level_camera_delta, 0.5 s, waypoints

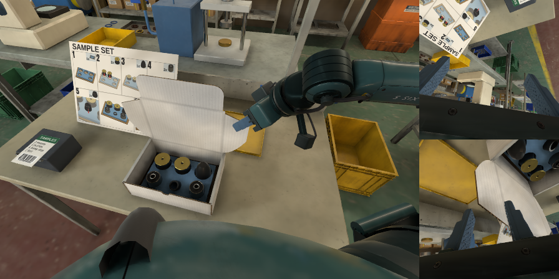R 88 321 343, -40 81 42, -73 0 -68, 45. L -410 93 353, -35 78 52, -84 -1 -55, 110. Base. Head -17 49. Camera 549, 0 75 66, 100 0 0

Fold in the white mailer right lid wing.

R489536511500500499493 L500500500 B500500500
